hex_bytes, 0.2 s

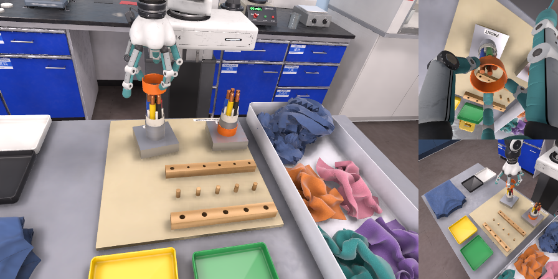R -104 321 615, 1 100 1, 98 0 -22, 55, tips 0 -34 146, 98 -32 141, 21 29 146, -21 30 147, -89 -29 145. Camera 548, 7 63 77, 99 -11 0

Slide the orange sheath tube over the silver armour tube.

7FB80380A8057F3800BE3800800800800800800800800800800800800800800800
